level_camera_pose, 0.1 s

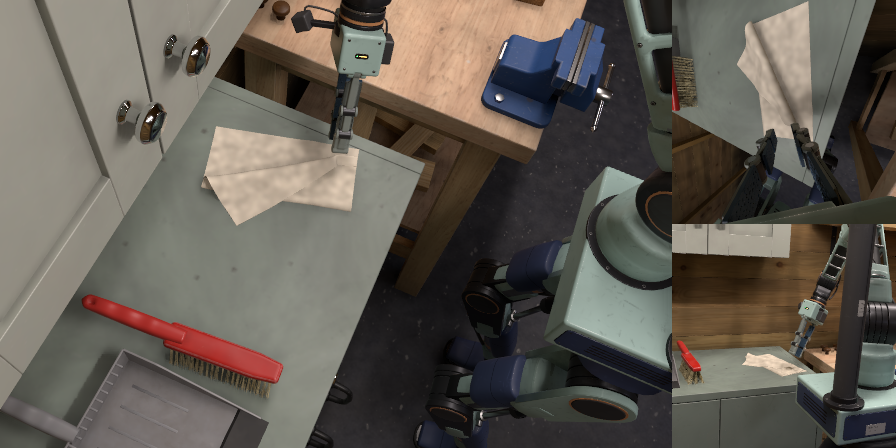R 101 906 606, -6 90 -43, -7 43 90, 27. Camera 981, 9 89 44, 99 -10 0
R525726401494590457493543590027

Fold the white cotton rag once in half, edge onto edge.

R519725395492594466482532593027
